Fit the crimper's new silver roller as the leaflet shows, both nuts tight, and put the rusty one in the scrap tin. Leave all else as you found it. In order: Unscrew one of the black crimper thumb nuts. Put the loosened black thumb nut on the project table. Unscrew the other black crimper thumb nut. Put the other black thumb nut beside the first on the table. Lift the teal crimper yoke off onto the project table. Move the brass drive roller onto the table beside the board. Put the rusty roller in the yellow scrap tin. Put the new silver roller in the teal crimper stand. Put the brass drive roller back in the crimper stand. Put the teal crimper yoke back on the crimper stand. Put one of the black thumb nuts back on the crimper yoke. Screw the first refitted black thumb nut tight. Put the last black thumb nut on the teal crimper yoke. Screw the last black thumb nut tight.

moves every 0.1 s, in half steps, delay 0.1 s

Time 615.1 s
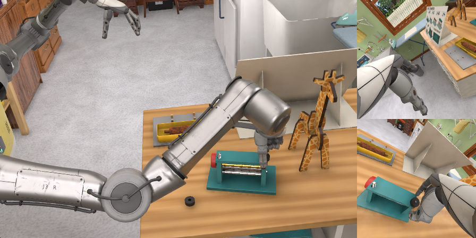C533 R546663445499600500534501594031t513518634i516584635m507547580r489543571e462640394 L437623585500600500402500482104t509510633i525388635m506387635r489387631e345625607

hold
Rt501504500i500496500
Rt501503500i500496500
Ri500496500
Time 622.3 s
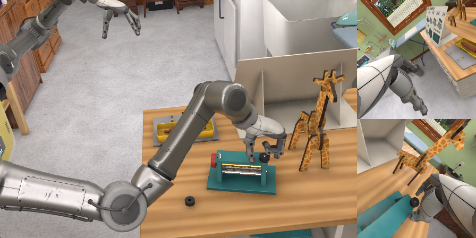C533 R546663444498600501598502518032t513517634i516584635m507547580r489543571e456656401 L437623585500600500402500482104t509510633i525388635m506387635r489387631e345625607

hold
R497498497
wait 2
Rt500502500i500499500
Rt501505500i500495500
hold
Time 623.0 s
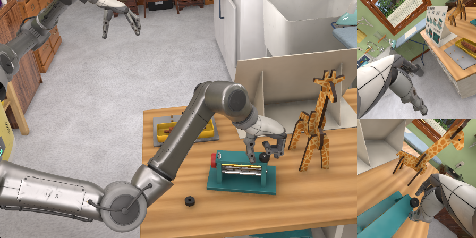C533 R546663444498600501598502518029t513519634i516583635m507547580r489543571e456656401 L437623585500600500402500482104t509510633i525388635m506387635r489387631e345625607

Rt501504500i500495500
Rt501504500i500496500
Rt501504500i500496500
Rt501504500i500496500
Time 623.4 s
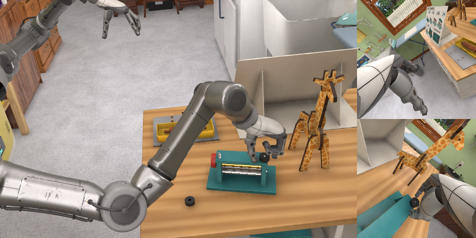C533 R546663444498600501598502518021t514525634i517577635m507547580r489543571e456656401 L437623585500600500402500482104t509510633i525388635m506387635r489387631e345625607

Rt501504500i500496500
Rt501504500i500496500
Rt501504500i500496500
Rt501504500i500496500
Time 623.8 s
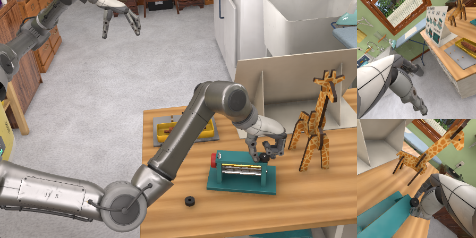C533 R546663444498600501598502518014t515529634i517573635m507547580r489543571e456656401 L437623585500600500402500482104t509510633i525388635m506387635r489387631e345625607

Rt501504500i500495500
Rt500500499i499500500
Rt500505498i500495498m500500499r500500499
Rt501511497i501489497m500500497r500500497
Rt501514497i502486496m500500496
Rt501514497r500500497
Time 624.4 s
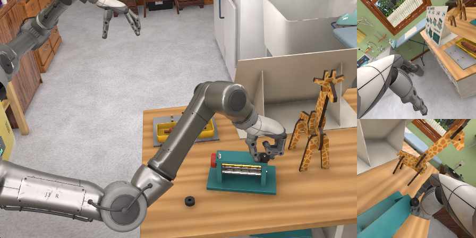C533 R546663444498600501598502518011t515531634i517570635m507547578r489543569e456656401 L437623585500600500402500482104t509510633i525388635m506387635r489387631e345625607

Rt501514496m500500497r500500497
Rt501514496m500500497r500500497
Rt501514496m500500497r500500497
Rt501513496m500500497r500501497
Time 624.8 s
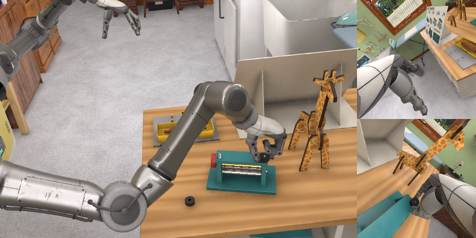C533 R546663444498600501598502518010t515532634i517570635m507547574r489543566e456656401 L437623585500600500402500482104t509510633i525388635m506387635r489387631e345625607

Rt501513496m500500497r500501497
Rt501513496m500500497r500501497
Rt501513496m500500497r500501498
Rt501513496m500501497
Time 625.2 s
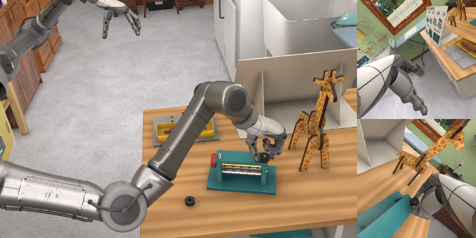C533 R546663444498600501598502518010t515531634i517570635m507547570r489545562e456656401 L437623585500600500402500482104t509510633i525388635m506387635r489387631e345625607

R499498499500514500500t501513496r500502499
R499498499500538500500t501513497m500501499
R497498497500556500500t501514497
R497498500500564500500t501514497
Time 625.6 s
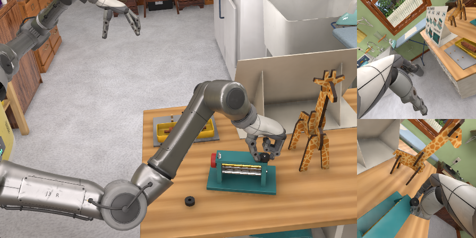C533 R546663444498600502600502500011t515531634i517570635m507548568r489547560e456656405 L437623585500600500402500482104t509510633i525388635m506387635r489387631e345625607

R499498499499564501500t501514496
R499498499497564500500t501514496
R499498499497564500500t501514496
R497498497497564500500t501514496
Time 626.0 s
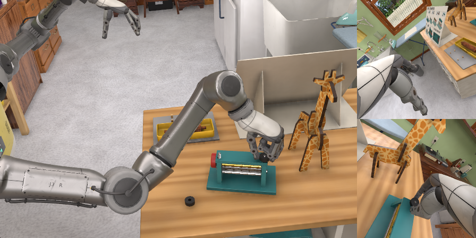C533 R546663444499600502590502456011t515531634i517569635m507548568r489547560e456651415 L437623585500600500402500482104t509510633i525388635m506387635r489387631e345625607

R499498499497564500500t501514496
R499498499497550500500t501514496
R497498497499526499500t501514496
R497498497500508500500t501514496
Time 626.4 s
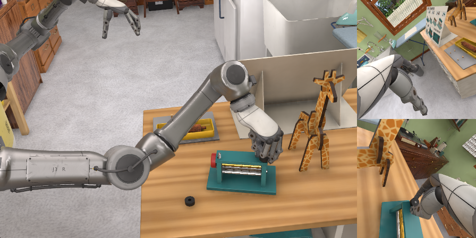C533 R545663444499600502566502425011t515531634i517570635m507548568r489547560e457644423 L437623586500600500402500482104t509510633i525388635m506387635r489387631e345624607

Rt501514496
Rt501514496
Rt501507498i501494498
Rt500499500i500499500
R497498497i500501500
hold
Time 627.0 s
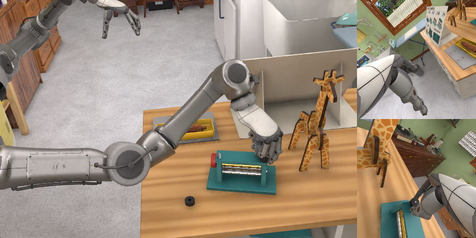C533 R545663444499600502565502424015t515529634i516572635m507548568r489547560e457644424 L437623585500600500402500482104t509510633i525388635m506387635r489387631e345625607

Rt500499500i500501500
Ri500501500
Rt499495500i500505500m500500501
Rt499492500i500508500m500499506r500498505
Rt498490500i500511500m500498508r500497507
Rm500498508r500497507
Rm500500506r500499506
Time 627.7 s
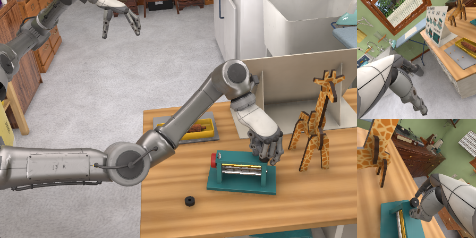C533 R545663444499600502565502424027t514520634i516582635m507547574r489544566e457644423 L437623585500600500402500482104t509510633i525388635m506387635r489387631e345625607

Rm500501504
Rt500499500
Rr500500501
Rm500500501
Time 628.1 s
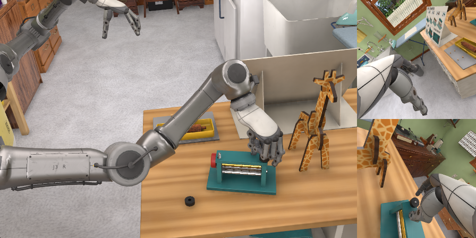C533 R545663444499600502565502424031t513518634i516584635m507547580r489543571e457644423 L437623585500600500402500482104t509510633i525388635m506387635r489387631e345625607

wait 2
R497498497501486499500
R499498499501462499500
R499500496500444500500
R497498497500436500500
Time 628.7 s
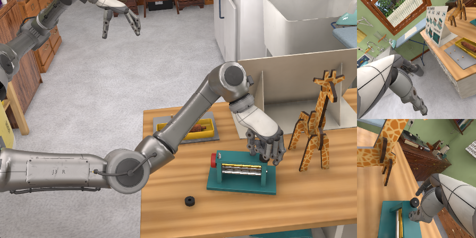C533 R545663445499600501581502441031t513518634i516584635m507547580r489543571e456650418 L437623585500600500402500482104t509510633i525388635m506387635r489387631e345625607

R497498497503436500500
R499498499503436500500
R499500496503438500500
R497498497501438499500
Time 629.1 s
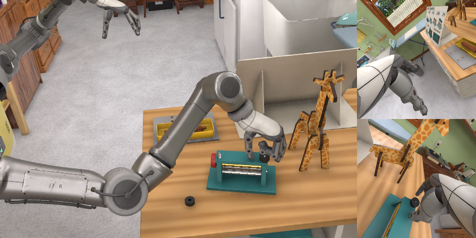C533 R545663445498600501599502484031t513518634i516584635m507547580r489543571e456656409 L437623585500600500402500482104t509510633i525388635m506387635r489387631e345625607

R497498497503436500500
R499498499503436500500
R499498496503436500500
R499498496503438500500
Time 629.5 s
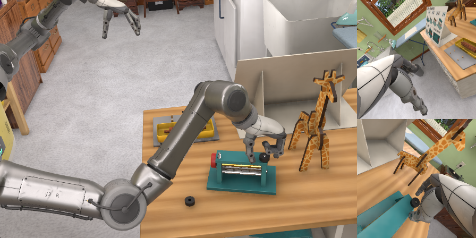C533 R545663445498600500595502530031t513518634i516584635m507547580r489543571e456656401 L437623585500600500402500482104t509510633i525388635m506387635r489387631e345625607

R500498497503438500500
R500496497503436500500
R497498497503436500500
R497498497503436500500
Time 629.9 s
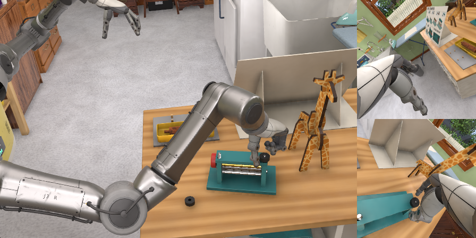C533 R546663445498600500572502570031t513518634i516584635m507547580r489543571e458652396 L437623585500600500402500482104t509510633i525388635m506387635r489387631e345625607

R500496497503438500500
R500496497501438501500
R497496497501450501500
R497496497503476500500
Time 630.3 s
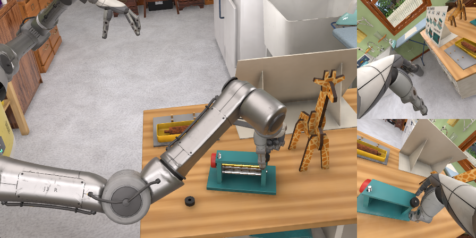C533 R546663445498600499536502593031t513518634i516584635m507547580r489543571e462641396 L437623585500600500402500482104t509510633i525388635m506387635r489387631e345625607

hold
R497498497500500500500
hold
R496498499
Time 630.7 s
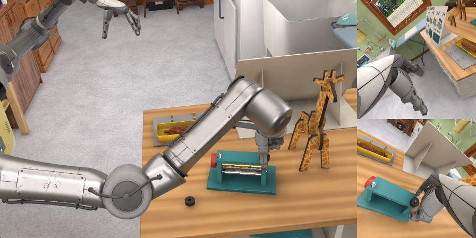C533 R546663445498600500533501594031t513518634i516584635m507547580r489543571e462640396 L437623585500600500402500482104t509510633i525388635m506387635r489387631e345625607

hold
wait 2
Rt501503500i500497500
Rt501505500i500495500
hold
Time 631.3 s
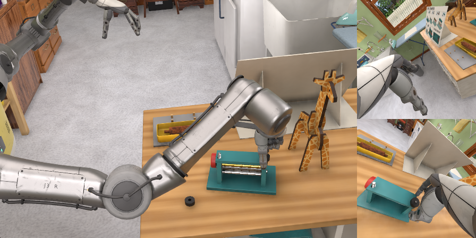C533 R546663445498600500534501594028t514520634i516582635m507547580r489543571e462640396 L437623585500600500402500482104t509510633i525388635m506387635r489387631e345625607

Rt501504500i500501500
Rt501503500
Rt501503500
Rt501503500i500501500
Rt501504500
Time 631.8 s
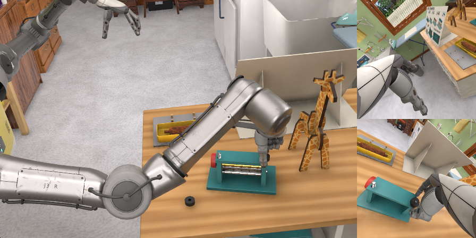C533 R546663445498600500534501594023t514525634i516583635m507547580r489543571e462640396 L437623585500600500402500482104t509510633i525388635m506387635r489387631e345625607

hold
Rt501503500
Rt501503500
hold
Rt501503500
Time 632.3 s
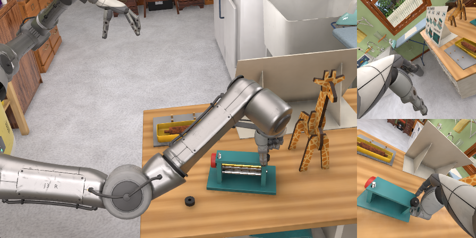C533 R546663445498600500534501594018t515530634i516583635m507547580r489543571e462640396 L437623585500600500402500482104t509510633i525388635m506387635r489387631e345625607

hold
Rt500499500i500499500
Rt500503499i500495500m500500499r500500499
Rt501508498i501490499m500500496r500500497
Rt501513497i501486498
Rt501513497i501489498m500500497r500500497
Rt501514496i501492498m500500497r500500497
